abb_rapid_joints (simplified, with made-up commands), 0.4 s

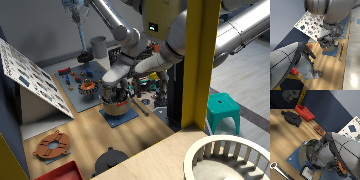R joints 117 11 -105 85 -101 69 -74, 557 150 59, 1 -8 -100, 100 -9 2, 14, tips 15 29 134, 16 73 135, 7 47 80, -11 44 71. L joints 112 93 -123 106 -43 40 131, 550 322 165, 0 0 -100, -58 82 0, 31, tips 13 -18 134, 16 -83 135, 7 -47 80, -11 -44 71. Torso joints 657. Base. Camera 930 704 553, -53 -63 -56, -72 69 -8
T_ROB_R: MoveAbsJ [116.8,11.4,-104.7,85.2,-100.7,68.6,-74.2], v10, fine, tool0;
T_ROB_R: g_MoveTo 14.4;
T_ROB_R: Set_thumb [15.0,29.2,134.2];
T_ROB_R: Set_index [16.1,72.7,135.5];
T_ROB_R: Set_middle [6.9,46.9,80.0];
T_ROB_R: Set_ring [-10.7,43.8,71.4];
T_ROB_L: MoveAbsJ [111.6,92.6,-123.5,105.5,-43.0,39.7,130.9], v10, fine, tool0;
T_ROB_L: g_MoveTo 30.9;
T_ROB_L: Set_thumb [13.3,-18.2,133.7];
T_ROB_L: Set_index [16.3,-83.5,135.4];
T_ROB_L: Set_middle [7.0,-47.2,80.1];
T_ROB_L: Set_ring [-11.1,-43.8,71.1];
Set_torso [657.3];
Set_base [0.0,0.0,0.0];

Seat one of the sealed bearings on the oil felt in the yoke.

T_ROB_R: MoveAbsJ [116.4,14.2,-103.9,88.3,-102.5,65.9,-71.0], v40, fine, tool0;
T_ROB_R: g_MoveTo 14.6;
T_ROB_R: Set_thumb [15.5,29.3,134.2];
T_ROB_R: Set_index [16.0,71.4,135.4];
T_ROB_R: Set_middle [6.9,47.1,80.3];
T_ROB_R: Set_ring [-10.7,43.8,71.5];
T_ROB_L: MoveAbsJ [111.5,92.6,-123.5,105.5,-42.9,39.7,130.8], v10, fine, tool0;
T_ROB_L: g_MoveTo 30.6;
T_ROB_L: Set_thumb [13.5,-18.3,133.7];
T_ROB_L: Set_index [16.5,-83.4,135.4];
T_ROB_L: Set_middle [6.2,-46.6,79.9];
T_ROB_L: Set_ring [-11.1,-43.2,70.5];
